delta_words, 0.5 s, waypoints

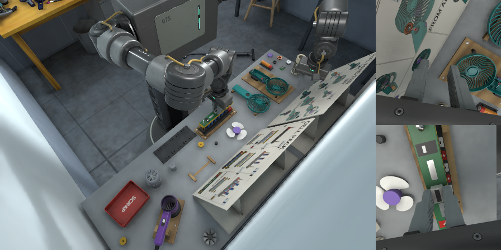R 74 831 583, 0 100 0, -68 0 73, 15. L 444 782 661, 0 100 0, -86 0 51, 28. Base. Camera 924, -5 85 52, 100 6 0

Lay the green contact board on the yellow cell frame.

R down 1 tipaway 0 open 13 L right 0 B500500500
